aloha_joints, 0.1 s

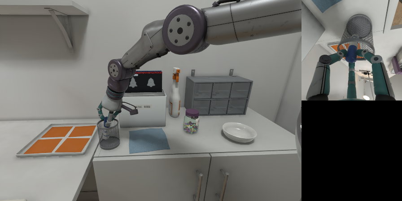R joints -6 87 36 31 -81, 664 67 108, 44 5 -89, 3 100 7, 24, tips 0 -19 123, 16 9 124, -16 9 123. Torso joints 791. Camera 180 345 383, 63 -69 -35, -74 -67 0
[-0.108, 1.520, 0.620, 0.538, -1.418, 0.20, 0.000, -0.019, 0.123, 0.016, 0.009, 0.124, -0.016, 0.009, 0.123, 0.791]

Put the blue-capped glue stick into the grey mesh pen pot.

[-0.109, 1.488, 0.671, 0.518, -1.417, 0.23, 0.000, -0.022, 0.123, 0.017, 0.010, 0.123, -0.017, 0.010, 0.123, 0.791]
